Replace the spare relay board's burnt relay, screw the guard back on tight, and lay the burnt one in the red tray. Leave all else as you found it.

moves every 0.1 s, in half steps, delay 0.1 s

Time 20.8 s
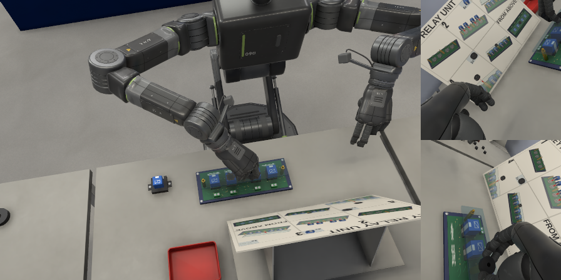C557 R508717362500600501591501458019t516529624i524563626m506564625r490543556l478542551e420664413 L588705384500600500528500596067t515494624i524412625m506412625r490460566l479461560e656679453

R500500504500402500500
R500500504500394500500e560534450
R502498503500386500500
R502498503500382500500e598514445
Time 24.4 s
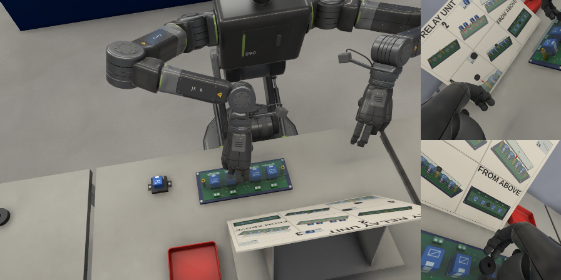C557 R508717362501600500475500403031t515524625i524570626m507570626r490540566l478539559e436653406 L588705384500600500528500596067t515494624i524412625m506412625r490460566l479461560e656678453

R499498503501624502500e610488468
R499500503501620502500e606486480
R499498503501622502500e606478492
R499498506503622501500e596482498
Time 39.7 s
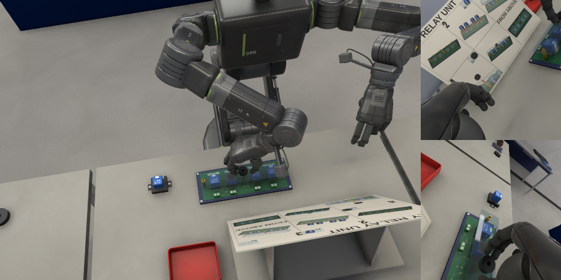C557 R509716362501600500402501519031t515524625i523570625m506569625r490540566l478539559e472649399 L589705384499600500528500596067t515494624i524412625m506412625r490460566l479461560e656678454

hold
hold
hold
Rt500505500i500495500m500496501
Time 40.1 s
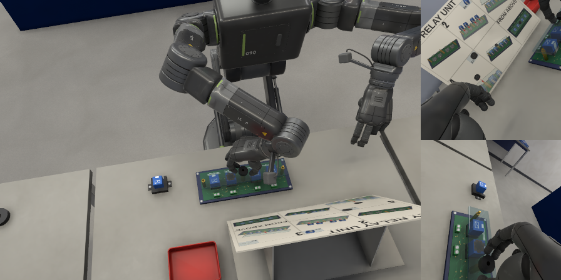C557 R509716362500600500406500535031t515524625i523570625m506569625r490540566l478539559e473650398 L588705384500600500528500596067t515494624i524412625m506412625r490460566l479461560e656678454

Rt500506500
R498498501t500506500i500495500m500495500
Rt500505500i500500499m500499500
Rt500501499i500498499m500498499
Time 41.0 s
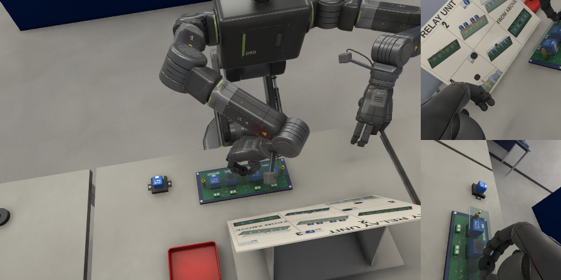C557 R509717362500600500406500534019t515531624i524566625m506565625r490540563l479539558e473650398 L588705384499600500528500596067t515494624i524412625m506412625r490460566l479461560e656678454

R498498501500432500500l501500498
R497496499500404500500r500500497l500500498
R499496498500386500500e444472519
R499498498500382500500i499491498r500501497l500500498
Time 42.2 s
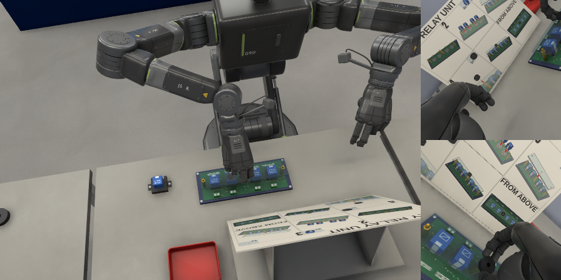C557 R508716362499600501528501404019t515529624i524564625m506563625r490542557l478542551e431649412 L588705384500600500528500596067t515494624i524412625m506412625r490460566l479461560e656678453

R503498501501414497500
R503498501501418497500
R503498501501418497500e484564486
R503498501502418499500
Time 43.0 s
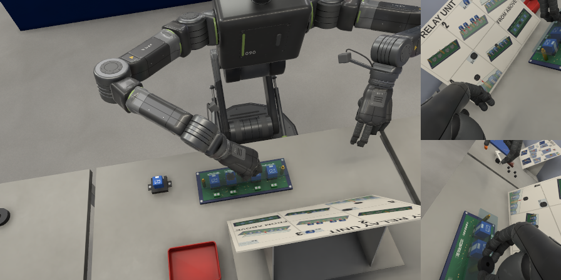C557 R508716361499600499600501498019t517529624i524564625m506563625r490543556l478542551e423670409 L588705384500600500528500596067t515494624i524412625m506412625r490460566l479461560e656678454

R502498503502384499500e589520443
R502498503503378501500
R502498503503380501500e614504451
R502498503504414500500t499516495i498491497
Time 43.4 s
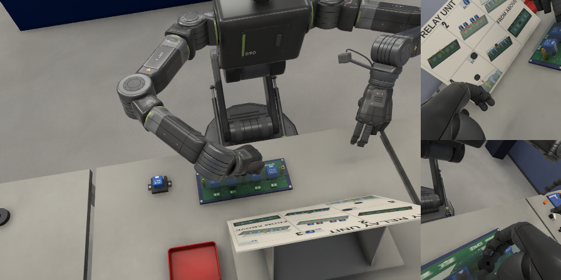C557 R508716361500600499569501572019t517530624i524565625m506564625r490543556l478542551e439675398 L588705384500600500528500596067t515494624i524412625m506412625r490460566l479461560e656678454

R502498503503460501500
R500498504
hold
hold
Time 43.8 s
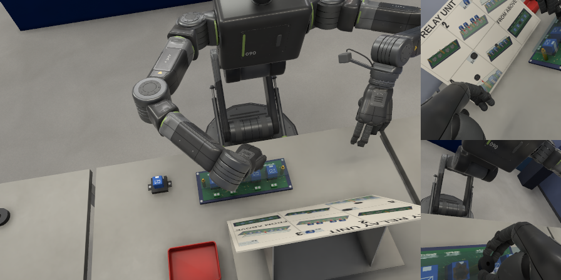C557 R508716361500600499547501588019t517530624i524565625m506564625r490543556l478542551e450675394 L588705384500600500528500596067t515494624i524412625m506412625r490460566l479461560e656678454

Rt499511497i499494499m500496499
Rt500503500i500499500m500499500
R500498504500506500500t500499500i500501500m500501500
R499498503500514500500t500499500i500502500m500502500
R499498503500532500500t500499500i500502500m500503500
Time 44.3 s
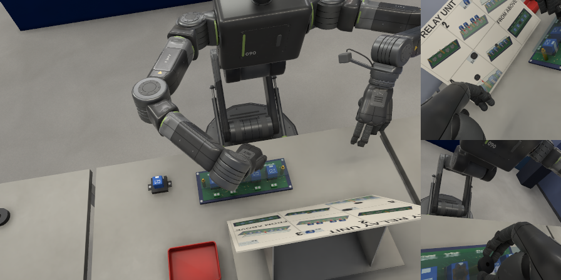C557 R508716361500600500551500586023t517527625i524566625m506565625r490543556l478542551e449675395 L588705384500600500528500596067t515494624i524412625m506412625r490460566l479461560e656678454

R499498503500552500500t500499500i500503500m500503500e452496519
R498498501500576500500t500498500m500503500
R497498502499596498500t500498499i500501500
R497498502499608498500e410490548
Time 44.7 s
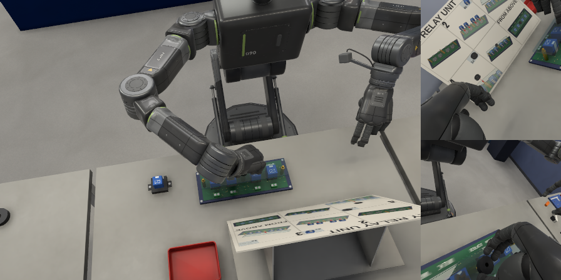C557 R509716361499600500581501559028t517525625i524569625m506568625r490543556l478542551e441674398 L588705384499600500528500596067t515494624i524412625m506412625r490460566l479461560e656678454

R497498502499610498500
R499496503499606498500m500501500r500499502l500499502e438472547
R501498502499604498500t499500500i500501500r500499504l500499503e453456545
R501496502499596498500r500497505l501498506
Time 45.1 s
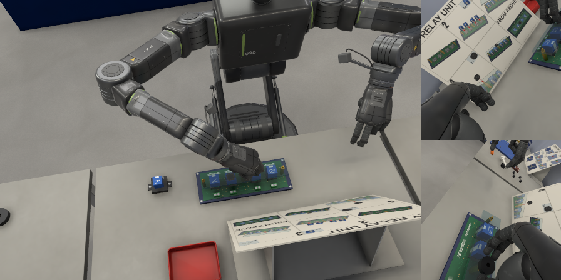C557 R508716362499600500599501487029t517524624i524569625m506569625r490542557l478541551e424671408 L588705384500600500528500596067t515494624i524412625m506412625r490460566l479461560e656678454

R499496503499586498500r500499506l500499504e488444529
R499496503499582498500l500500503
R501498502500582500500t499500501r500501503l500500502
R501498502500584500500r500500502e531448499
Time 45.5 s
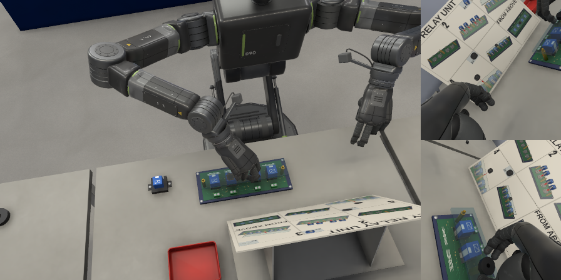C557 R508716362500600500573500431030t516524624i524570625m506569625r490541563l478540557e421660414 L588704384500600500528500596067t515494624i524412625m506412625r490460566l479461560e656678454

R500496500498588501500r500500502
R500496500498596501500l501500501e562448482
R500498500500602500500
R501496502500606500500l500500501e595458470
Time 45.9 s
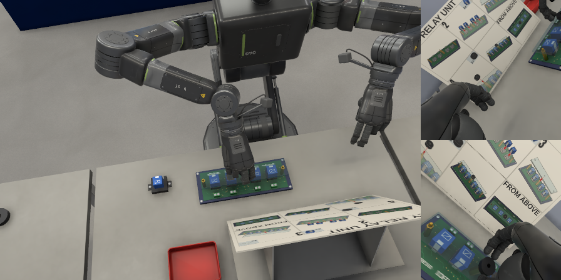C557 R508716362500600501517501401030t515524625i524570625m506569625r490541566l479540558e429650412 L588705384500600500528500596067t515494624i524412625m506412625r490460566l479461560e656678454

R501498502498610501500l500499501
R499498503499610503500e607476470
R499498503501610502500
R499498503501608502500e595500475
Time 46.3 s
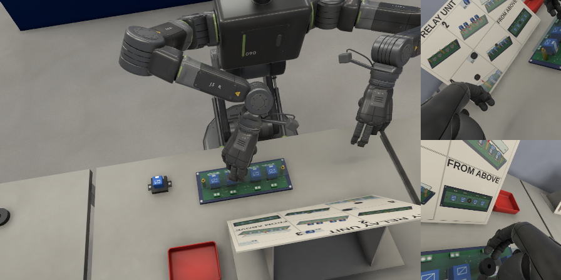C557 R508716361500600500443500418030t515524625i524570625m506569625r490541566l479539559e449643406 L588705384500600500528500596067t515494624i524412625m506412625r490460566l479461560e656678453

R500500504500586500500
R500500504500544500500
hold
hold
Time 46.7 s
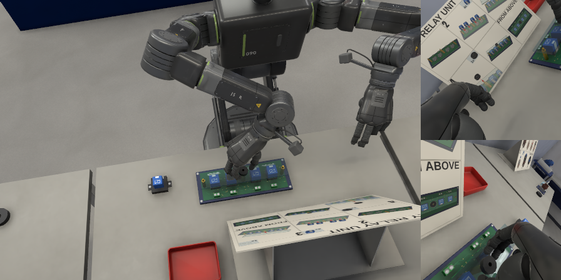C557 R509716361500600499411500454030t515524625i524570625m506569625r490541566l479539559e462643403 L588705384499600500528500596067t515494624i524412625m506412625r490460566l479461560e656678454

hold
R497498502502500499500t500504500i500497500m500497500
Rt500506500i500495500m500495500
R495498503t500506500i500495500
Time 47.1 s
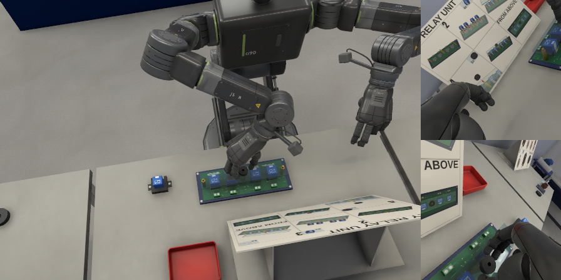C557 R509716362500600500411500454027t515526625i524568625m506568625r490541566l479539559e462643403 L588705384499600500528500596067t515494624i524412625m506412625r490460566l479461560e656678454

R498498504t500506500i500495500m500495500
Rt500500499i500495500m500501500
Rt500505498i499498499m500498499
Rt500512496i499495498m500494497r500500498l500500498
R499498503500494500500t501517496i499493498m500491497r500500497l501500497
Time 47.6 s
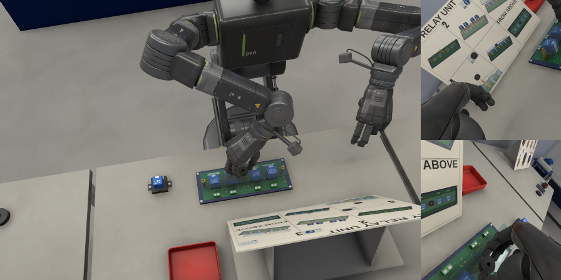C557 R508716362500600500411500454022t515529625i524564626m506566626r490541566l479539559e462643403 L588705384499600500528500596067t515494624i524412625m506412625r490460566l479461560e656678454

R497498502501470502500t501513497i499494498m500493498
R497496502500442500500t500512497r500500497l501501497e463492512
R497498502500416500500r500500497
R497498502500402500500t500513496l500500498
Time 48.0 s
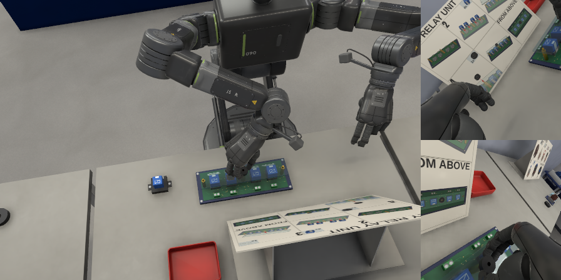C557 R508716362500600501423500437019t516530624i524564625m506565625r490541563l479539556e458643404 L589705384499600500528500596067t515494624i524412625m506412625r490460566l479461560e656678454

R498498501502394499500t500514496i499493498m500493497r500500497l500500498e403514526
R498498501502392499500t500516495m500492497l500500498
R498498501499392498500t500517495i499492498r500501497l500501498e399536531
R498498501499394498500
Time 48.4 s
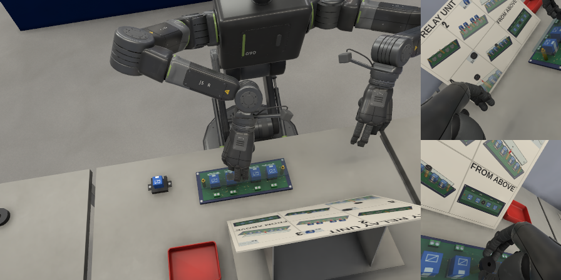C557 R508716362499600501485501401019t516530624i524564625m506565625r491540559l479540553e440645409 L588705384499600500528500596067t515494624i524412625m506412625r490460566l479461560e656678454

R498498501499400498500m499492497l500501499
R498498501499408498500r499501499l500501499e448540519
R500498500500412500500
R500498500500418500500e472556497
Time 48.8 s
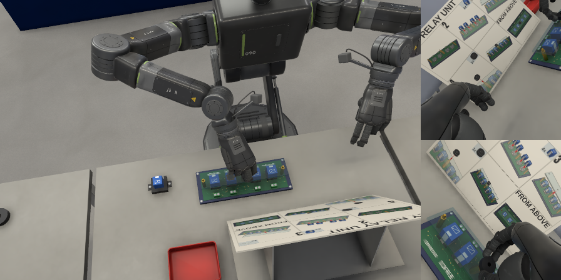C557 R508716362499600500560501420019t515530625i524563625m506565625r490542557l478541551e423655414 L588705384500600500528500596067t515494624i524412625m506412625r490460566l479461560e656678454

R500498500502420499500r500501499e480574484
R500498500502418499500 Le498504497
R500498500502412499500
R501498502502406499500
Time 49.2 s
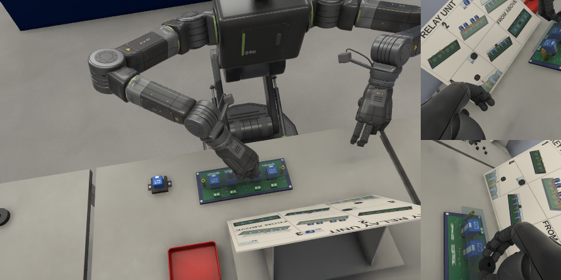C557 R508716362499600499591501459019t516530625i524563625m506564625r490543556l478541551e420666412 L588705384500600500528500596067t515494624i524412625m506412625r490460566l479461560e656678454

R501498502502400499500
R501498502502394499500e568524450
R502498503503390501500
R502498503503390501500
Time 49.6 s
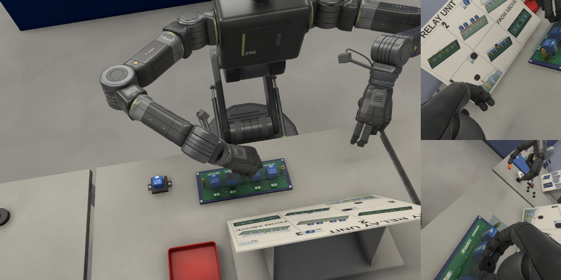C557 R508716362500600499593501537019t516530625i524563625m506565625r490543556l478541551e433674401 L588705384500600500528500596067t515494624i524412625m506412625r490460566l479461560e656678453

R502498503503390501500e601504457
R503496505503408501500
R503490505501450502500
R503490505501484502500
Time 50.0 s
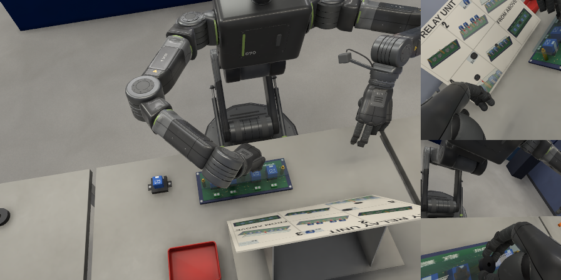C557 R508716361501600499553500585019t516530625i524563625m506565625r490543556l478541551e447674395 L588705384500600500528500596067t515494624i524412625m506412625r490460566l479461560e656678453

R502490506
hold
hold
hold
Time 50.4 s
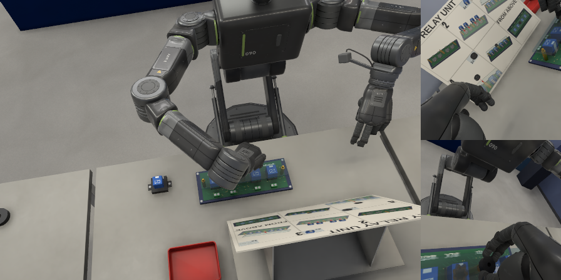C557 R508715362501600499547500588019t515530625i524563625m506565625r490543556l478541551e449674395 L588705384500600500528500596067t515494624i524412625m506412625r490460566l479461560e656678453

R500486504 L487498499500496500500
R498476504 L473500496500492500500
R481470503500506500500 L449500487500488500500
R455474500500514500500 L426502481499484498500
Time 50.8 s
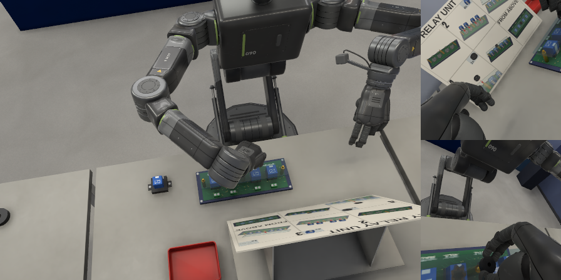C557 R508713362501600499547500588019t515530625i524563625m506565625r490543556l478541551e449673395 L586705384499600500525500597067t515494624i524412625m506412625r490460566l479461560e655678451

R424484496500528500500e435492525 L406502475499482498500
R403496493501540502500e418498536 L397504473500480500500
R391502493500554500500e403504548 L392504472500478500500
R390504495500564500500 L392504472500476500500
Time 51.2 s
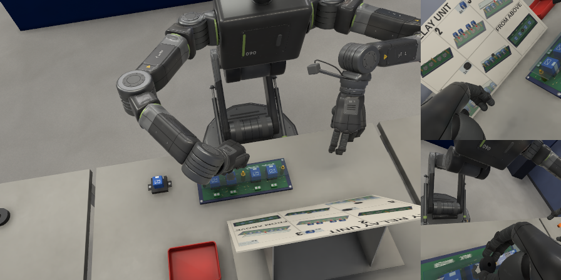C557 R492710360500600499566501575019t515530625i524563625m506565625r490543556l478541551e432672402 L566706378499600500511500599067t515494624i524412625m506412625r490460566l479461560e638674430

R390502495500572500500 L395504472500478500500e395476425
R393502492500576500500 L397504473499478498500
R394502494500578500500 L397504473499480498500
R396500493500580500500 L397504473500482500500
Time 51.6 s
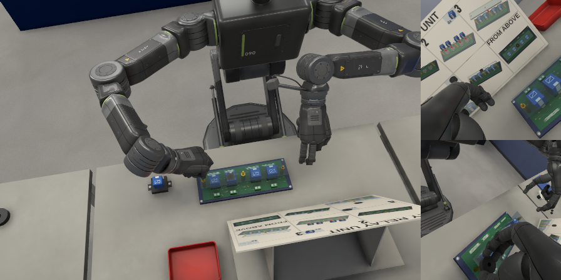C557 R472711359500600499592500539019t515530625i524563625m506565625r490543556l478541551e417674413 L546707372500600501497500600067t515494624i524412625m506412625r490460566l479461560e622670418

R396500493500580500500e436508579 L399504472498486501500
R397502495498578501500e446506575 L400504474498490501500
R397502495498572501500 L401508475
R397502495498568501500 L406514475e398494489
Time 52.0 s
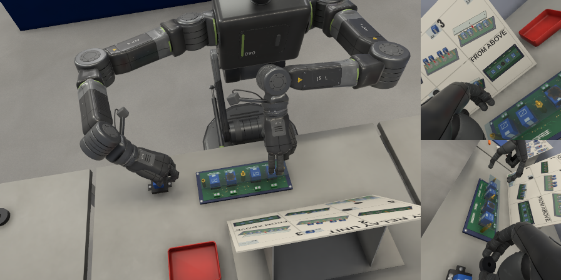C557 R449712357500600500598500482019t515530625i524563625m506565625r490543556l478541551e403677430 L524708366500600501486499599067t515494624i524412625m506412625r490460566l479461560e598669410

R399510494500558500500 L428536480e423500495
R409524494500548500500 L454552487
R438550497499536503500 L481550496
R471570499499524503500 L497536499
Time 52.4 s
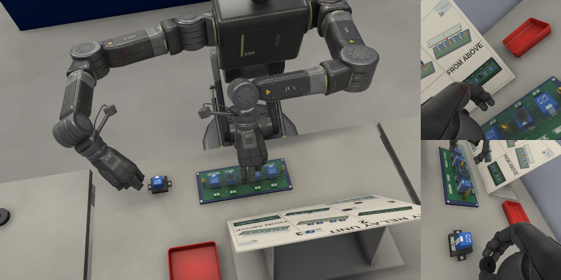C557 R426716355500600500580500440019t515530625i524563625m506565625r490543556l478541551e396681443 L508717361501600501486499599067t515494624i524412625m506412625r490460566l479461560e581672408

R492566503 L504516502
R499548503
R501528502
R502518503
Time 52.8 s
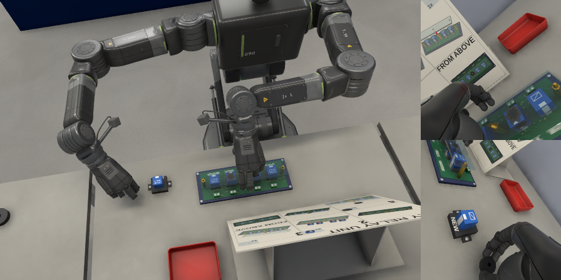C557 R424728355499600500575500434019t515530625i524563625m506565625r490543556l478541551e395683445 L508721361500600500486500599067t515494624i524412625m506412625r490460566l479461560e581673408

L501498502
hold
hold
hold
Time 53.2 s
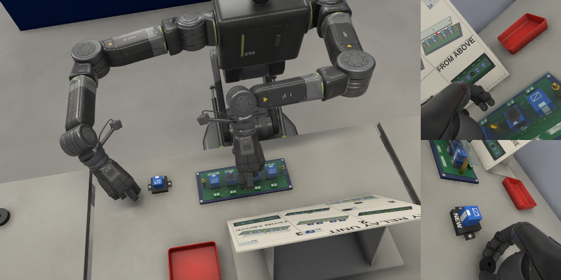C557 R424731355499600500575500434019t515530625i524563625m506565625r490543556l478541551e395684445 L508721361500600500486500599067t515494624i524412625m506412625r490460566l479461560e581673408

hold
hold
L505498504
L507496503
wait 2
L502498503
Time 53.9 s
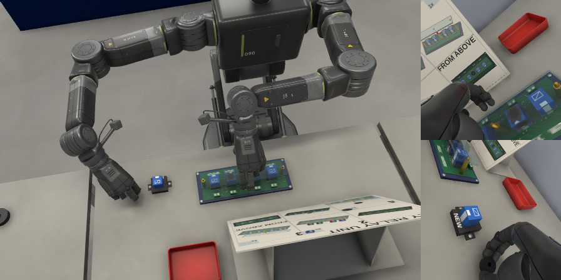C557 R424731355499600500575500434019t515530625i524563625m506565625r490543556l478541551e395684445 L508720361500600500486500599067t515494624i524412625m506412625r490460566l479461560e582673408

hold
hold
L499500503498498501500
L500502504
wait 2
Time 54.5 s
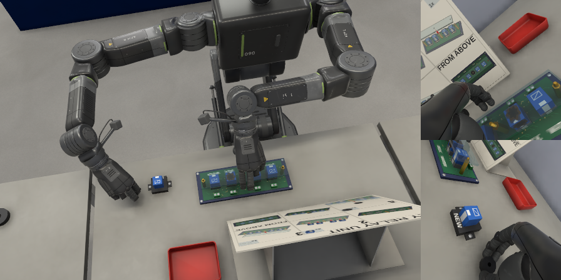C557 R424731355499600500575500434019t515530625i524563625m506565625r490543556l478541551e395684445 L508721362500600500485500599067t515494624i524412625m506412625r490460566l479461560e582674408

hold
Rt501511497i499496499m500495498 Lt500495500i500504500m500504500
Rt500502500i500499500m500499500 Li500505500m500505500
Rt500499500i500501500m500501500 Lt500495500i500505500m500505500
Rt500499500i500501500m500501500 Lt500495500i500505500m501505500
Rt500498500i500502500m500502500 Li500505500m501505500
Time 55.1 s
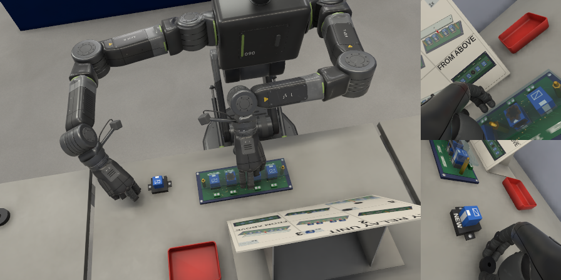C557 R424731355499600500575500434021t515529625i524564625m506566626r490543556l478541551e395684445 L508721362500600500485500599058t515490624i524416625m506416625r490460566l479461560e582674408

Rt500498500i500503500m500503500 Lt500496500i500505500m500505500
R501498502t500492500i500507500m500507500r500499502l500499501 Lt500496500i500505500m500505500
Rt500492500i500507500m500507500r500497503l500499503 Lt500497500i500501500m500501500
Ri500506500m500504500r500498506l501497504 Lt500489499i499504500m500505499r500500498l500500498
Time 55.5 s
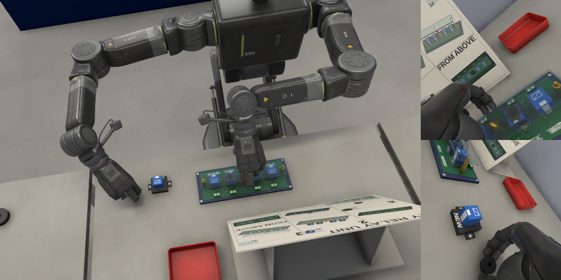C557 R424731355499600500575500434032t515524625i524570625m506571625r490542557l478541552e395684445 L508721361500600500485500599051t515487624i524421626m506421626r490460566l479461560e582674408

Rr500499504l501499505 Lt501480497i499508499m500508498r500500497l501500497
Rr500500503 Lt501478496i499510498m499510497
Rr500500502l500500503 Lt501478496i499512498m499512497r500500497l501499497
R502494503r500500502 L501494502t501478496i499513498r500500497
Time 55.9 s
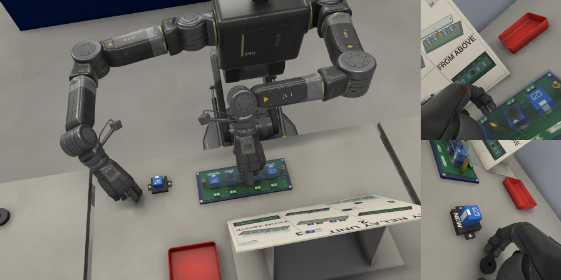C557 R424731355499600500575500434039t514520625i524574625m506574625r490540562l479539557e395684445 L508721362500600500485500599049t515485624i523421625m506421625r490460564l479461557e582674408

R502486503r500500502l500500502 L501490502m500512497l500500498
R501472502r500500502 L501484502r500500497l500500498
R501456502r500500502 L502480503
R503452501 L502482503i499511499r500500497l500499498
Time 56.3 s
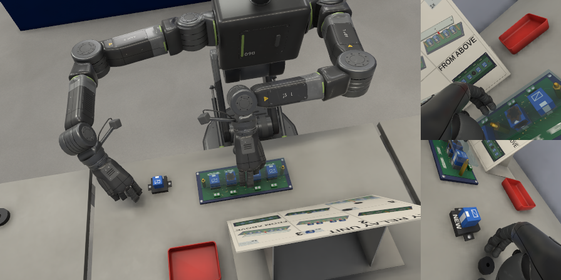C557 R424729355499600500575500434039t514519625i524574625m506574625r490540565l478539559e395683445 L508720361500600500485500599048t515485624i523422625m506422625r490460561l479460554e582673408

R504460502 L501488502
R502474503 L501494502
R501486502 Lr499499498l500499498
hold
